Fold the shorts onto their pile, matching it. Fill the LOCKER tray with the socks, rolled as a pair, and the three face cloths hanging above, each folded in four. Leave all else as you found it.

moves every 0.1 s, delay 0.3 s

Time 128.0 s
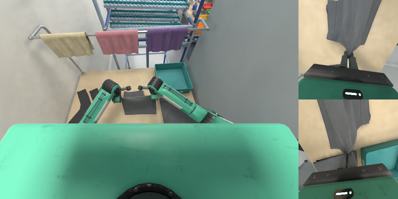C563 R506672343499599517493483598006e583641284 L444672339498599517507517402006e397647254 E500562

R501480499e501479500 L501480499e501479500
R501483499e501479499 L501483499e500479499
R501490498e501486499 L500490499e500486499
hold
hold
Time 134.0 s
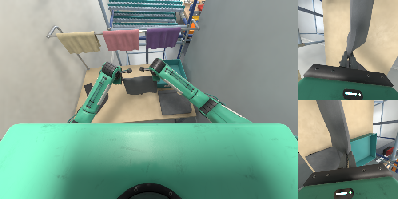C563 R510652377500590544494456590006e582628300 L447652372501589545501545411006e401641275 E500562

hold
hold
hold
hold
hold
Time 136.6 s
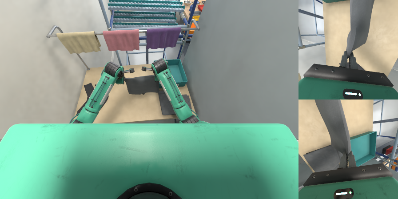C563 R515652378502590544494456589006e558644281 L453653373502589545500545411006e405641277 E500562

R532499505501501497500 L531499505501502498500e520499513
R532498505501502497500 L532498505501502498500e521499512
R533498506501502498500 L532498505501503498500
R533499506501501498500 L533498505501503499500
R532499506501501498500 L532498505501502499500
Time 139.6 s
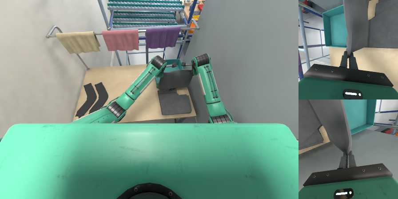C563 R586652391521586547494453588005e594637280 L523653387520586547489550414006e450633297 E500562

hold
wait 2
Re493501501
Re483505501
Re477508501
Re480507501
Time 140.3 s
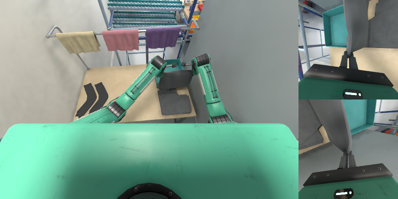C563 R586652391521586547494453588005e594637280 L523653387520586547489550414006e450633297 E500562

hold
hold
hold
hold
hold
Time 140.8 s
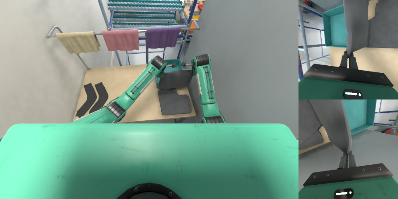C563 R586653391521586547494453588005e586640280 L523653387520586547489550414006e450633297 E500562

hold
R500502504 L501502504
R502507507 L503506507
R503511500502500500500 L503510500502500500500
R502513490504500500500 L501514489503500500500
R501514484504500500500 L500515483504500500500
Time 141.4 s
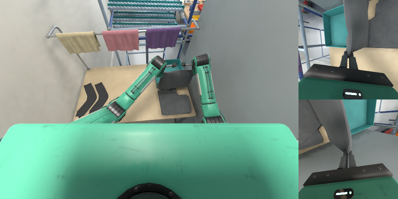C563 R587653392521586547494453588005e586640280 L524653388520586547489550414006e451633297 E500562

R500513483504500500500 L500514482504500500500
R500514483504500500500 L500514484504500500500
R500515484504500500500 L500515484503500500500e493509488
R501515484503500500500 L501515484503500500500
R501514484503500500500 L500515484504500500500
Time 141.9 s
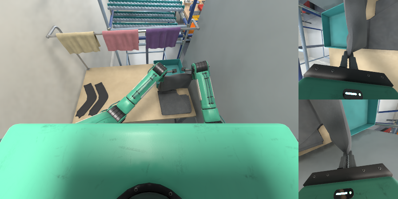C563 R588661389521583551494449586005e587644272 L525661384520583552489554417006e450637292 E500562

R501514483504500500500e498506478 L501514483504500500500
R501513482504500500500e498506477 L500513482504500500500
R501514483504500500500e500505478 L500514483504501500500
R501513485504500500500e500504480 L500514484503500500500
R500508490 L500507490
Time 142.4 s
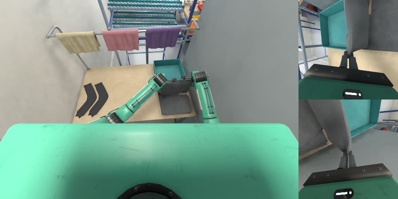C563 R589670380520580556494444582005e588648259 L526670376519580557489559420006e446642283 E500562

hold
L499499500
hold
hold
hold
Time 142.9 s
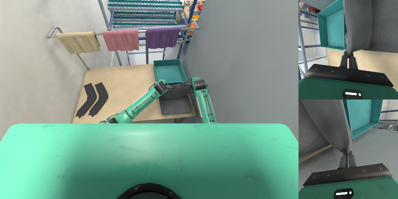C563 R589675375520577560494440579005e588650250 L526675370519578560489562423006e445645278 E500562

R498498498 L498498498
R497498498 L497498498
hold
hold
hold
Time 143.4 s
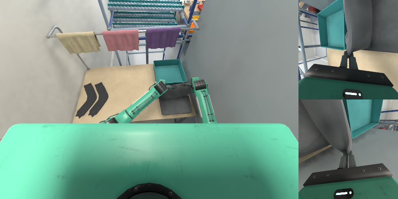C563 R589675374520577560494440580005e588650250 L526675370519578560489562423006e445645278 E500562

hold
hold
R500504493501500500500 L499504493502501500500
R500510487502500500500 L500510486503501500500
R500512483503500500500 L500513483503500500500
R500511483504500500500 L500512483503500500500
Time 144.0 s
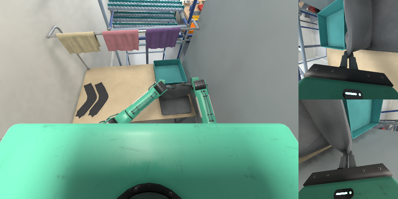C563 R589675374520577560494440579005e588650250 L526675370519578560489563423006e444646278 E500562

R501512484504500500500 L500513484503500501500e496505490
R501513485503500500500 L500513485503500501500
R501513485503500500500 L500514485503501500500
R501512485503500500500 L501513485503501500500
R500512484503500500500 L501512484503500500500
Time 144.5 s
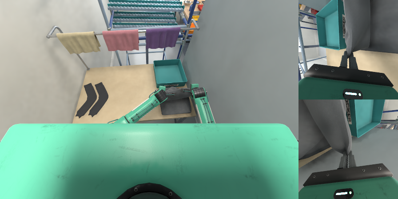C563 R589683366520574564494435576005e588651240 L527683362519574564488566426006e442649271 E500562

R500512484503500500500 L501512483503500501500
R501513484 L500513483503501501500
R501514484502500500500 L500513485503501500500e496502491
R500514484502500500500 L500513485502500500500
R500513484502500500500e493500484 L500513485502500500500
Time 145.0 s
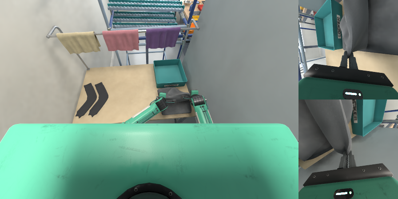C563 R590690358519571568494432573005e588651229 L528690354519571568486570430006e441651263 E500562

R501512485502500500500 L500513484502500500500
R501513484502500500500 L500514484502500501500
R500513484503500500500 L500513484502500501500
R500513484 L500514484502501500500
R500513484502500500490 L500514484502501500500e498501492
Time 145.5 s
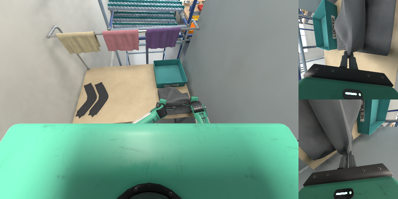C563 R591697351519569570495430571005e586650220 L528697347519569570486572433006e440653257 E500562

R500513485502500500500 L500513484502500500500e499501492
R500512485 L500512485502500500500
R501512484501500500500 L500512485
R501512484 L501511485501500500500
R500512485501500500500 L501512484e505501485
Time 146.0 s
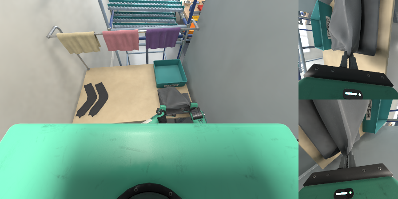C563 R591705343519566572495427568005e583649212 L529705339519566572485575435006e440654251 E500562

R500511486 L500512485501500500500e509501480
R500511486501501500500 L500511485e507501482
R500506491 L500506490
R499501496
hold
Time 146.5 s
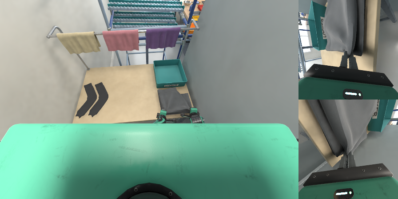C563 R592713335519566573495426567005e581648206 L529713330519565574485576437006e442655243 E500562

hold
hold
hold
hold
R499500497 L498500499
R499501496 L496500499
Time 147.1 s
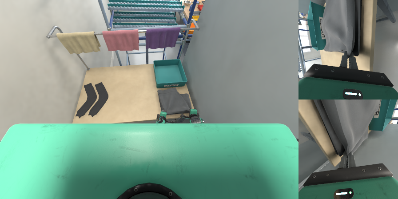C563 R592714333519565573496426567005e580648205 L529714329519565574485576437006e443655241 E500562

R499501495 L495500499
R499500494 L495500498
R499500494 L495500498
R499500495 L495500499
R499500497
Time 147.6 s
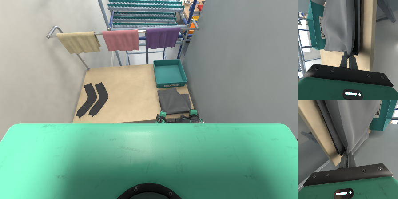C563 R592715332519565573495426567005e579648204 L529714329519565574485576437006e442655241 E500562

L498499499
hold
R499499499
hold
hold
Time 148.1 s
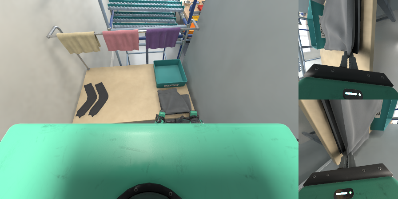C563 R592715330519565573495426567005e579647203 L527714329519565574485576437006e441655241 E500562

hold
hold
R500500499
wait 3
R499497498500500500525 L499498498500500500524
R499496497 L499497497
hold
R499498499 L499498499
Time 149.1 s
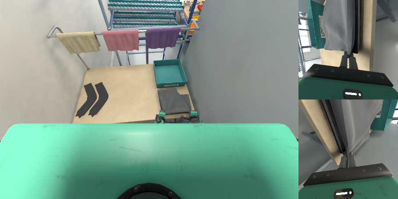C563 R592716330519565573495426567005e579647203 L527714329519565574485576437006e441655241 E500562

hold
hold
hold
hold
hold
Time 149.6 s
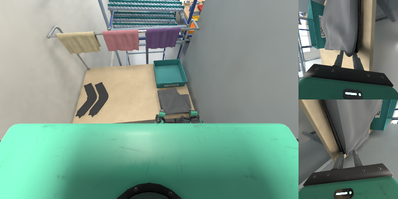C563 R592715330519565573496426567030e579647202 L527714329519565574485576437030e440655240 E500562

hold
L500500499
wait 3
R499497494 L498497494
R500494489 L498495489
R500494487 L499494486
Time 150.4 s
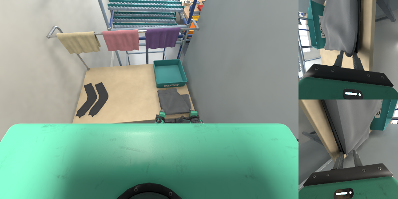C563 R592715330519565573496426567030e579647202 L527714328519565574485576437030e441655240 E500562

R499494487 L499495486
R499495487 L499495487
R499495488 L498495488e495500494
R499494487 L498494488
R499494488 L498495488
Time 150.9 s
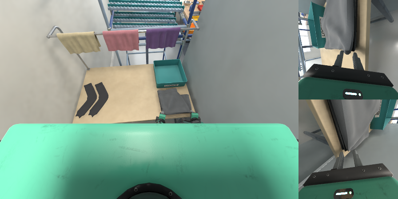C563 R592713325519565573496426567030e580645198 L527712324519565574485576437030e439655236 E500562

R499496492 L499497492
L499498497
hold
hold
hold
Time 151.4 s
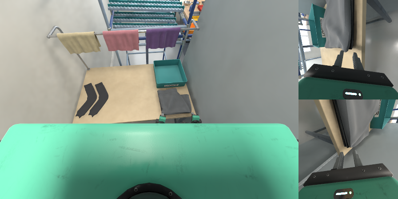C563 R592711320519565573496426567030e580643193 L526710318519565574485576437030e437655233 E500562

hold
L481491492497496500510
L462482486493492500500e477499481
L454478483491490499500e472497479
L454480486491491499500e474496481
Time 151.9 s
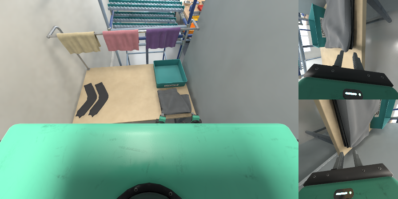C563 R592711320519565573496426567030e579643192 L526710318518566573485576436032e437655232 E500562

L454488495492495502500e473496490
L455497503493499504500e470497501
L454500507494500504500e467496506
L453501508494501504500e466495507
L454501508494501504500e467493508
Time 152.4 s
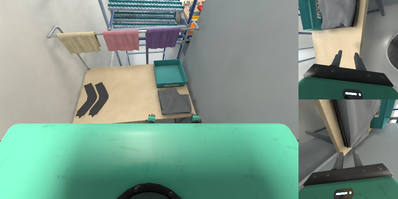C563 R592711320519565573496426567030e580643193 L502701313508576564493564424040e423653224 E500562

L453501507494501504500e467492508
L454500506494501504500e467490508
L455500505494502504500e467489508
L455500506494501504500e468488509
L455500507494501504500e469488509
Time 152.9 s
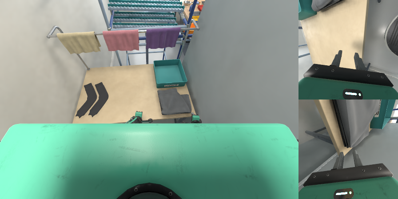C563 R592711320519565573496426567030e580642192 L477702317504584555487555417040e405650227 E500562

L455500507494501504500e470486509
L455500506494501504500e470485509
L455500506494502504500e471484509
L455500506494502504500e472483509
L455500506494501504500e473481509
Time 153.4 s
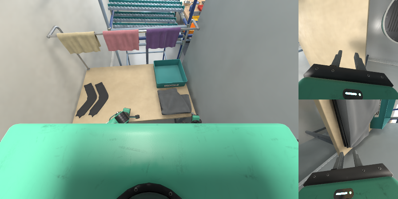C563 R592711320519565573495426567030e580643192 L453702321498589545481544412040e388643232 E500562

L454499506495501504500e474481508
L454501505495502505500e475481506
L454503504495502505500e477481505
L454505504496502504500e479480504
L454506504496502504500e480480504
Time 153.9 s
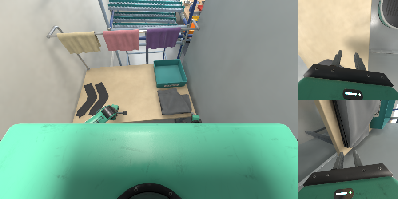C563 R592711320519565573495426567030e580642192 L428702325493593535476533409040e373633237 E500562

L454505504496502504500e481481505
L454505504496503504500
L454505504496503504500
L455505504496502504500
L454505504496502504500
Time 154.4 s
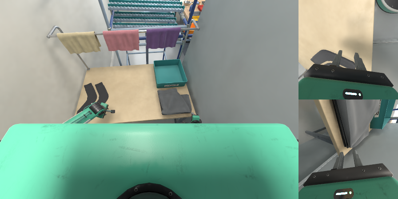C563 R592711320519565573495426567030e580642192 L403706328486595528469523408040e362623240 E500562

L454505504496502504500
L454505504496502504500e491486508
L454506503496503504500e492488508
L454506503497503504500e494491507
L456506502497502504500e496494507
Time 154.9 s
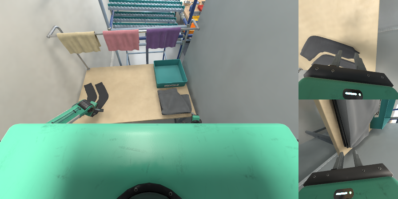C563 R592711320519565573495426567030e580643192 L378709331481596521464513408040e356615242 E500562

L460506501496501503500
L465508500497501501500
L469510498497501500500
L468510497497501500500
L468510498497501500500
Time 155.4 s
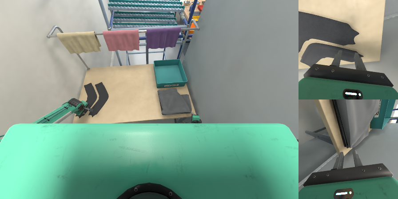C563 R592711319519565573495426567030e580643192 L354714333476596515460505409040e353611246 E500562

L470509498498501500500
L482504499499500500500
L495500499
hold
hold
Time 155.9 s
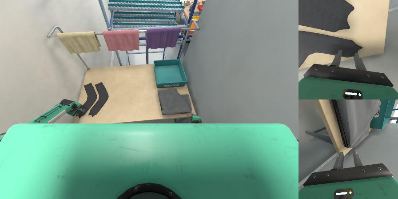C563 R592711319519565573495426567030e580642192 L338719332477597511458501409040e354612250 E500562

hold
hold
L502499500
hold
hold
hold
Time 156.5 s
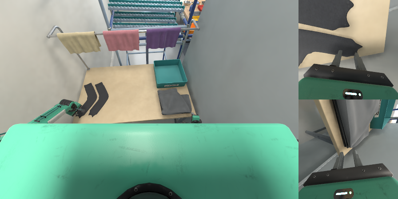C563 R592711319519565573495426567030e580642192 L336720332477597511458500409040e354612250 E500562

L500503498
L499507497
L498509497
L497509496
L499510497
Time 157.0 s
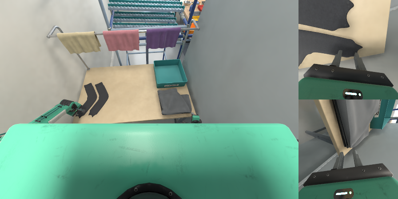C563 R592711319519565573495426567030e580642192 L337720332477597511458500409040e355613251 E500562

L501509498
L501505499
hold
hold
hold
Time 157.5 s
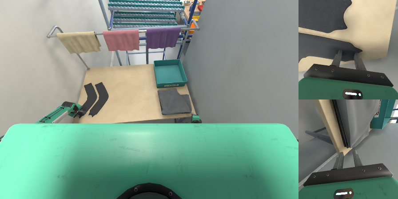C563 R592711319519565573495426567030e580643192 L336726331477597511458500409040e357616252 E500562

L502500501499500500490
L503500504499500500490
L503501503500500500497
hold
hold
hold
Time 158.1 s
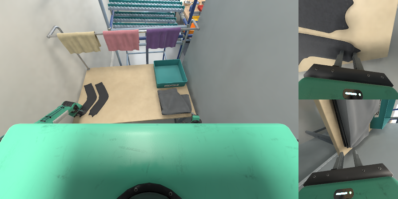C563 R592711320519565573495426567030e580643192 L336726332477597511458500409030e358617253 E500562

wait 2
L502500501500500500490
L504500503
hold
L502500500500500500497
hold
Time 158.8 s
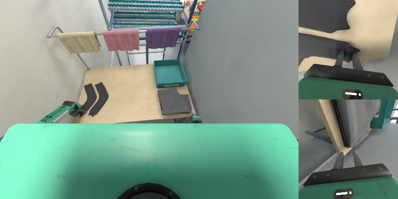C563 R592711320519565573495426567030e580643192 L336726333477597511458500409027e358617253 E500562

hold
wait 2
L502500502500500500493
L503500504500500500493
L503500502499500501495
L502500500
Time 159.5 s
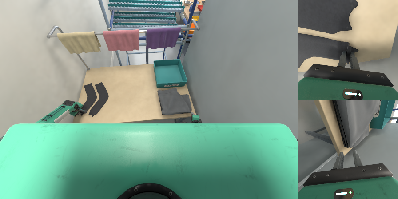C563 R592711320519565573495426567030e580643192 L337726334477597511458500409014e359617254 E500562

L501500499500500500500
hold
hold
L504484504501499499500
L507468509503498498500e485483495
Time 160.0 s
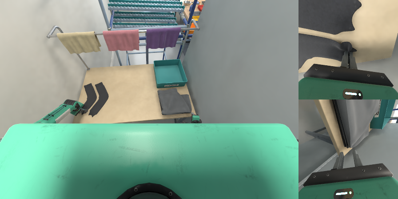C563 R592711319519565573495426567030e580643192 L337726335476597510458499409003e359618255 E500562

L508460511503498497500
L509460512503498497500
L508462515504495496500
L507465518504493496500
L508466521504493496500
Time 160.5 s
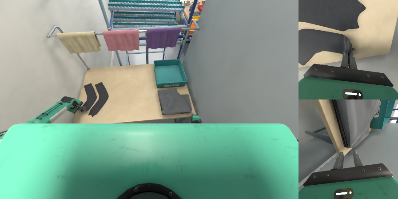C563 R592711319519565573495426567030e580642192 L340716338479597513460504408003e355612253 E500562

L508466521504493497500
L507466519504493497500
L508467519504493496500
L509467519504492496500
L508467519504492497500
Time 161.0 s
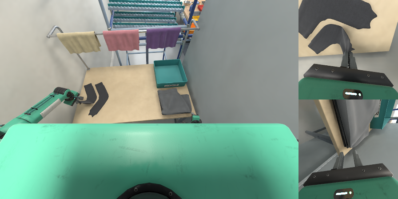C563 R592711319519565573495426567030e580642192 L344697349483597518471513405003e351606253 E500562

L508466519504493497500e498493508
L508467519504493496500e498493509
L507467522505492496500
L507469524506492495500
L507470526507493495500
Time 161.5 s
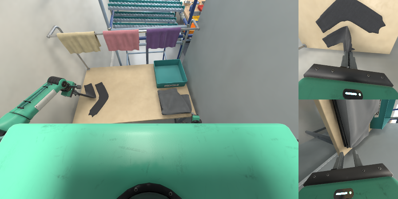C563 R592711319519565573495426567030e580642192 L348679359487596523486521403003e350603257 E500562

L507471526506493495500
L507470527506492495500
L507470527507492495500
L507470526507492495500
L506470525506492495500
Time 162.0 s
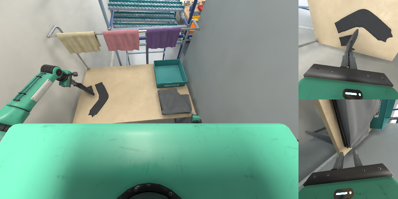C563 R592710319519565573495426567030e581642192 L351663373492595531502531405003e351602263 E500562

L506469525506492495500
L508471526507493495500
L509476526507493496500
L511482526507494497500
L512484526508495498500e510501518
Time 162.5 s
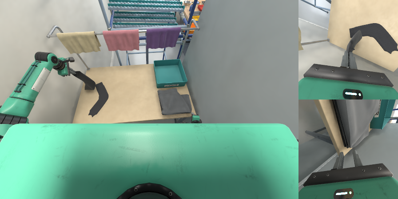C563 R592710319519565573495426567030e580642192 L354649386495592540518540410003e355603272 E500562

L511485524507495499500
L507489514505497499500
hold
L501498498
hold
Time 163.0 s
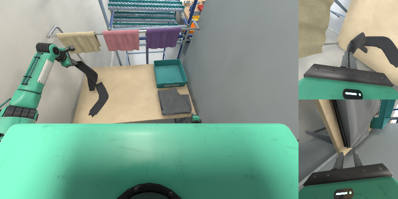C563 R592711319519565573495426567030e580642191 L359638402496586551531550419003e360604281 E500562

hold
hold
hold
hold
hold
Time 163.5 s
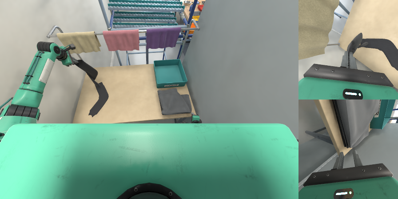C563 R592711319519565573495426567030e580642192 L360637403496585553532551420003e361605282 E500562

hold
hold
hold
hold
hold
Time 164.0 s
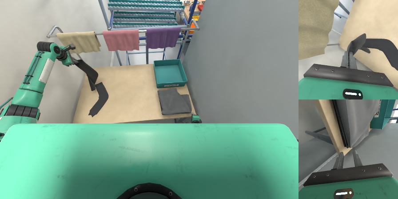C563 R592711319519565573495426567030e580642191 L360637403496585553532551420003e361605282 E500562

hold
hold
hold
hold
hold
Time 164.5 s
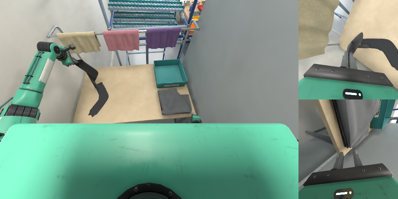C563 R592711319519565573495426567030e580642191 L360637403496585553532551420003e361605282 E500562

hold
hold
hold
hold
hold
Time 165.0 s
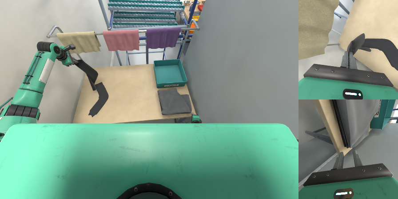C563 R592711319519565573495426567030e580642191 L360637403496585553532551420003e361605282 E500562

hold
hold
hold
hold
hold
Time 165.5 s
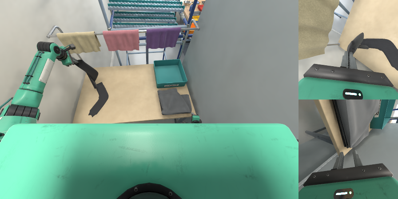C563 R592711319519565573495426567030e580642191 L360637403496585553532551420003e361605282 E500562

hold
hold
hold
hold
hold
